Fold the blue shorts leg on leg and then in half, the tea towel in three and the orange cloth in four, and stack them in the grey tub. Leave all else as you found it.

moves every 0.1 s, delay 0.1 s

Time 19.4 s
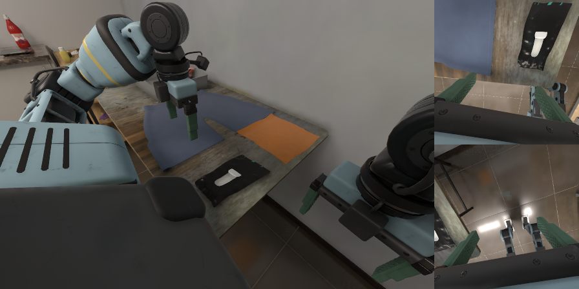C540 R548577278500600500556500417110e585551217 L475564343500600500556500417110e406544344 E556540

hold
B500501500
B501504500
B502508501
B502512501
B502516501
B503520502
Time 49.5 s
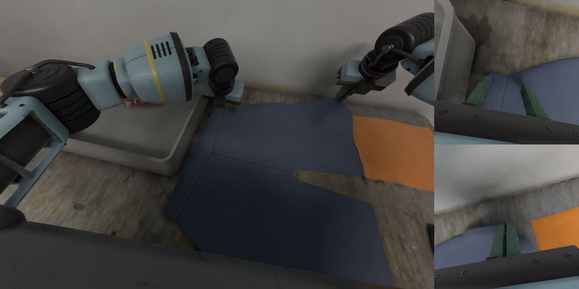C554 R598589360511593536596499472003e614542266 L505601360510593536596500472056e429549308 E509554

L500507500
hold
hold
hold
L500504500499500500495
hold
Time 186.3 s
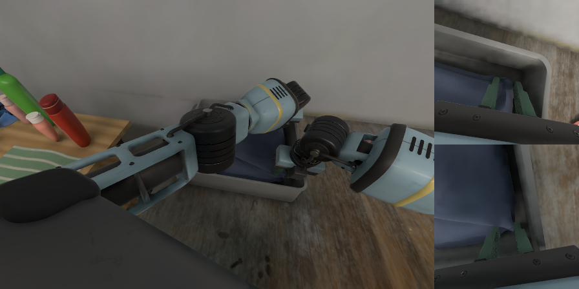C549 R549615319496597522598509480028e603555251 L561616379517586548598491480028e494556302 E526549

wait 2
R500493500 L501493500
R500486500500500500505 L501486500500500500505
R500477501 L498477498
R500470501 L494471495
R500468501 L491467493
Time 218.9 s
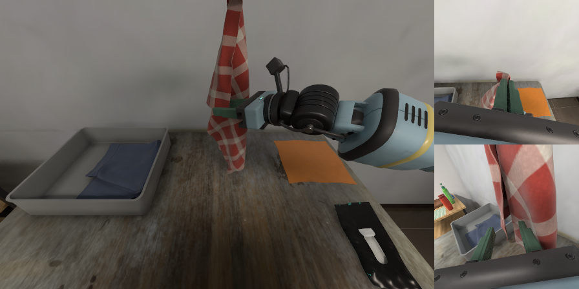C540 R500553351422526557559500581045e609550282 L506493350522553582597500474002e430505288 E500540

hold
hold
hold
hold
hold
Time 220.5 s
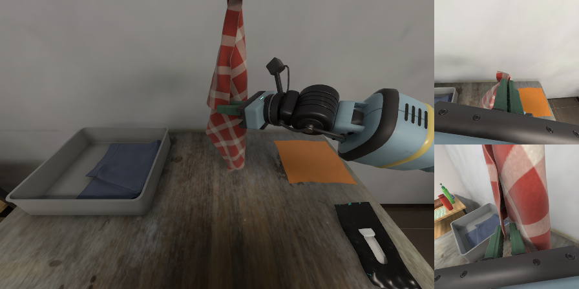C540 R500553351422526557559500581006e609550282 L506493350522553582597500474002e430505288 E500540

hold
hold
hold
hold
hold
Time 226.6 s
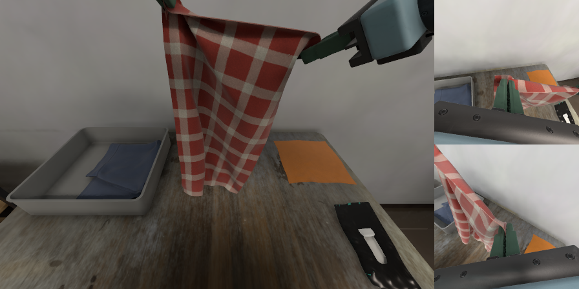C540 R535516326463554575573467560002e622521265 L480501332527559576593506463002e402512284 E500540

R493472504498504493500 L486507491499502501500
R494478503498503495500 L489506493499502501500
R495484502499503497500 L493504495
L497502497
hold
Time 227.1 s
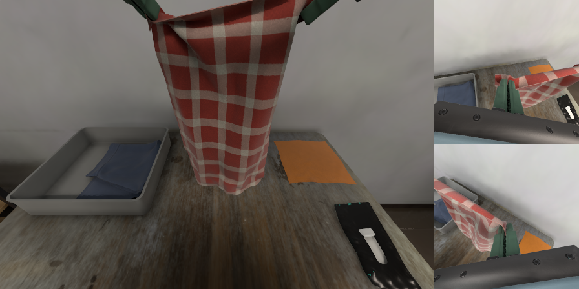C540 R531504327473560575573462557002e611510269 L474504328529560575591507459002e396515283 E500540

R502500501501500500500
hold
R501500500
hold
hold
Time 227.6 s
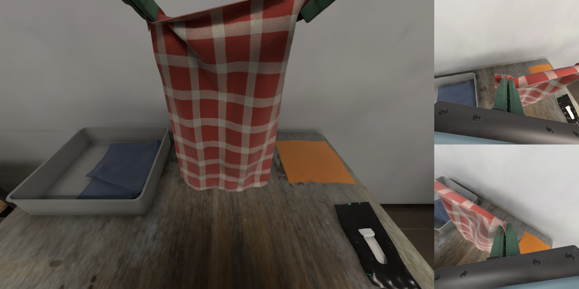C540 R531504328474560576573461556002e611509270 L474504328529560575591507459002e396515282 E500540

hold
hold
hold
hold
hold
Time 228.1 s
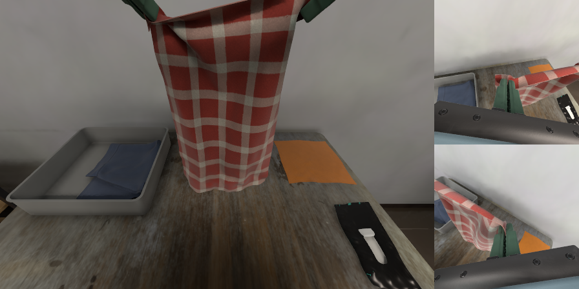C540 R531504327474560576573461556002e611509270 L474504328528560575591507459002e396515283 E500540

hold
hold
hold
hold
hold
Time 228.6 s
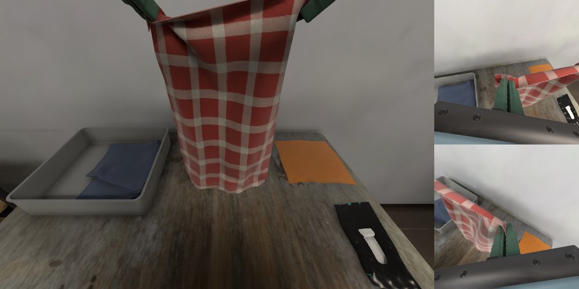C540 R531504327474560576573461556002e611509270 L474504328528560575591507459002e396515283 E500540

hold
hold
hold
hold
hold
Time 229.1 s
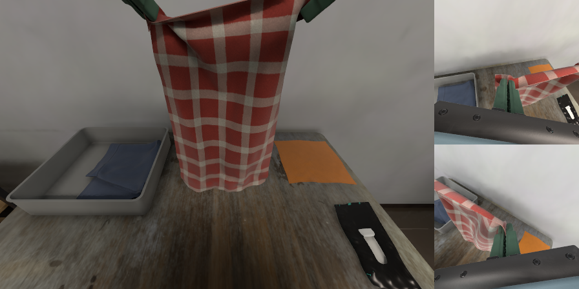C540 R531504327474560576573461556002e611509270 L474504328528560575591507459002e396515283 E500540

hold
hold
hold
hold
hold
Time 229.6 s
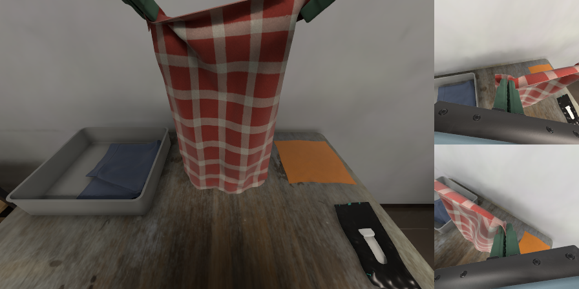C540 R531504327474560576573461556002e611509270 L474504328528560575591507459002e396515283 E500540

hold
hold
hold
hold
hold
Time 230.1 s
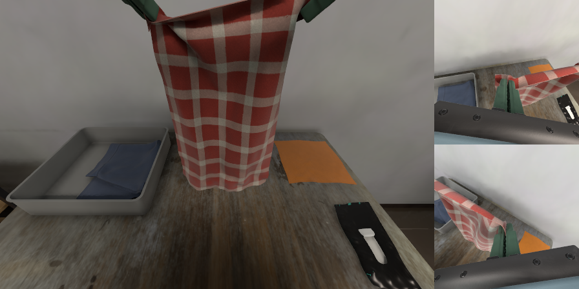C540 R531504327474560576573461556002e611509270 L474504328528560575591507459002e396515283 E500540

hold
hold
hold
hold
hold
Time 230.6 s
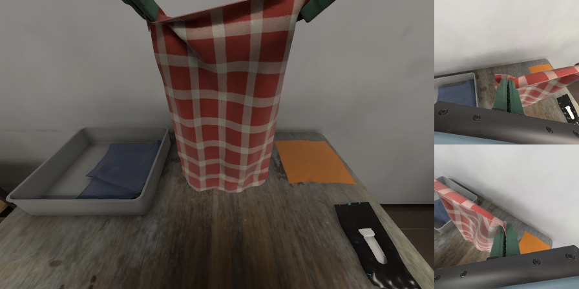C540 R531504327474560576573461556002e611509270 L474504328528560575591507459002e396515283 E500540

hold
hold
hold
hold
R501503494499498502500 L500503494500503500500
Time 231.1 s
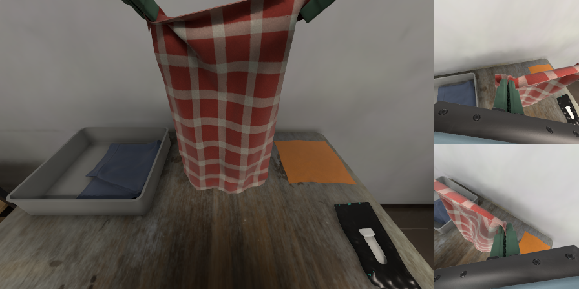C540 R531504327474560576573461556002e611509270 L474504328528560575591507459002e396515283 E500540

R500506487499496504500 L500506487500506499500
R500509480498493505500 L500509480500509498500
R500512476497491506500 L500513476499511498500e481513493
R500516475497491507500e522517487 L501516475498512497500
R501519477497491507500e522518486 L501519477498512497500
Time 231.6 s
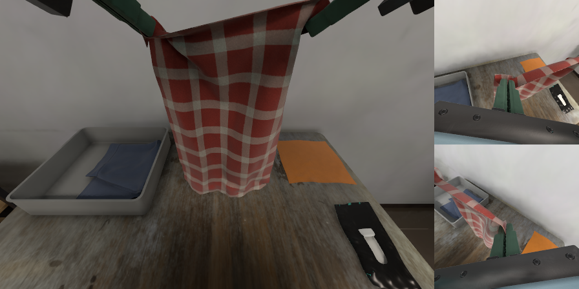C540 R531508318461560570569469565002e616513267 L475508319541559569584504446002e390520281 E500540

R501522482498493506500 L500522484499509498500
R501525491498496504500 L500525492499504499500
R501523506499500502500 L499523506499497499500
R502518519500504500500 L499518519499491500500
R502515525501506498500 L498515526498489501500
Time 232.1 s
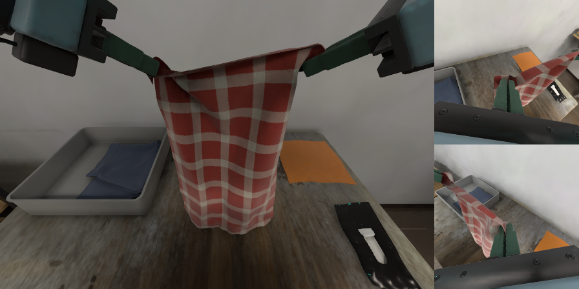C540 R530520315453559565566475571002e623522263 L475520315548558565581500441002e383529279 E500540

R502514527501507497500 L498514528498488502500
R502513527500506496500 L498514528498489502500
R502514527500506496500e491499509 L499514527498490501500
R502514526500505496500 L499514527498491501500
R503513526500505496500 L499514527498492502500
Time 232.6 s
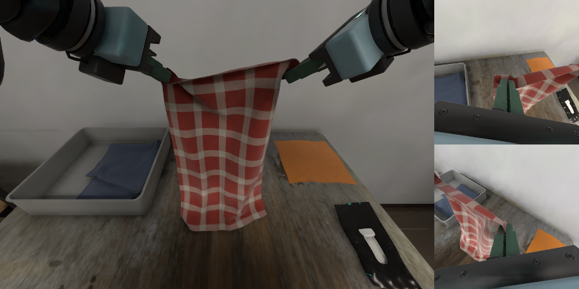C540 R531527329465562570571470563002e619522269 L475527329534562571590499457002e388530283 E500540

R502515526500504496500 L499514526498493502500e509501506
R501517525500503496500 L499515525498493501500e507502505
R501518525499503496500 L499517525498494501500
R501518524500503497500 L499518525499495501500
R502520523500502497500 L500519524499495500500
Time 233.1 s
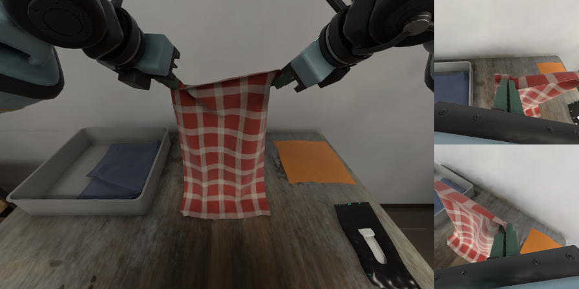C540 R531534341473565571572465559002e613524275 L474535342525565571594500467002e393533287 E500540

R502520522500501497500 L500519523499495500500
R501520522500501497500 L499520522499496501500
R500520521500501497500 L499521521499497501500
R500521521500501497500 L499520521499496500500
R500521521500501497500 L500521521499496500500
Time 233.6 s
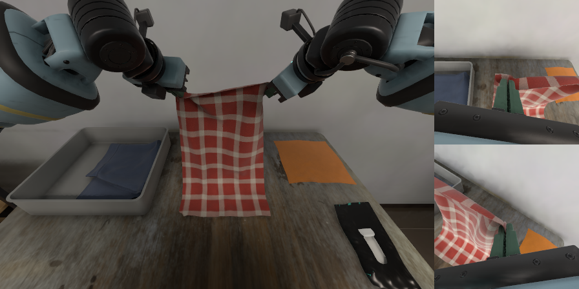C540 R532546354479567571572461558002e609528279 L474546355519567571597500475002e397538289 E500540

R501520520500501497500 L500520521499497501500
R501521520500501498500 L500521520499497501500e508505504
R500520520500501498500 L499521520500497500500
R500521520500501498500 L499520520500497500500
R500521520500501498500 L499521521499497500500
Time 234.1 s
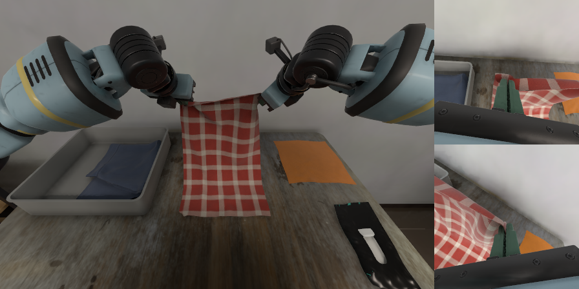C540 R532557366484569571571458557002e604533284 L474558366514569571598500481002e401542292 E500540

R501521520500501498500 L500520521499497500500
R501521520500501498500 L500521520499497500500
R500521520500501498500 L500521519
R500522520500501498500 L500521520500498500500
R500521519500501498500 L500521520500497500500
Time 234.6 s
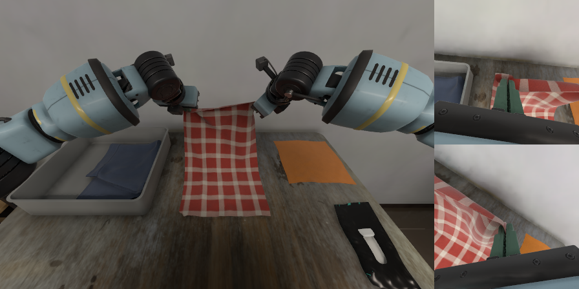C540 R532568376487570570570456556002e598538288 L474568376511570570599500485002e407548294 E500540

R501521519500501498500 L500521519500497500500
R501519517 L500520518500498501500
R500517514500500499500 L500517514499499500500
R500511510 L500512509500499500500e506501502
R500506504 L500506504
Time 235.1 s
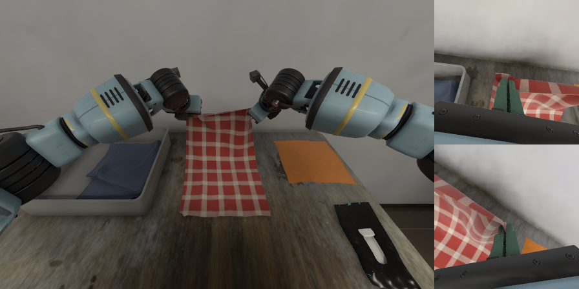C540 R532579386490571570569455556002e592542291 L474579386508571570599500489002e414552296 E500540

hold
hold
hold
hold
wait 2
R500503504500501499500 L500503503
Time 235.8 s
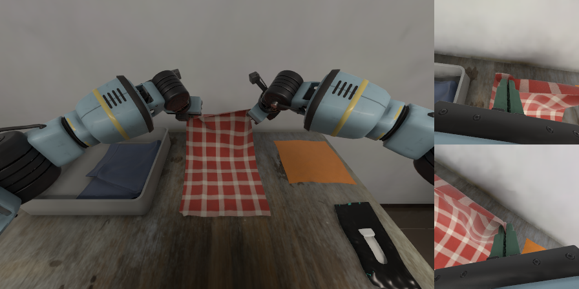C540 R532580386490570570569454556002e591543292 L474580387508571570599500489002e414552296 E500540

R500508508501502499500 L500507506
R500514510 L501511508500499500500
R501517511502502500500 L501514508
R501519508 L501517506500499500500
R501521504501501499500 L500519502500498500500
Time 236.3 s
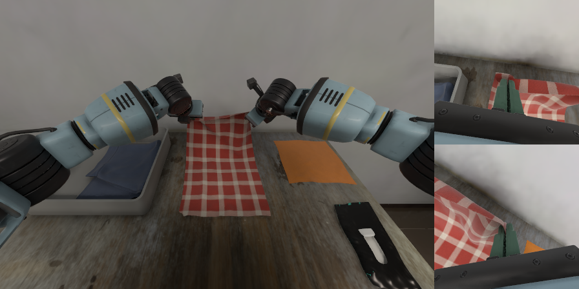C540 R533586391492569572571453553002e588546293 L475585390507571570599500490002e417554296 E500540

R501519498500500497500 L500518497500498500500
R500518493499499496500 L500517491499498500500
R500516488498498495500 L500516487498497500500
R501515486498498494500 L500515484498497500500
R501514485498498494500 L500515483497498500500
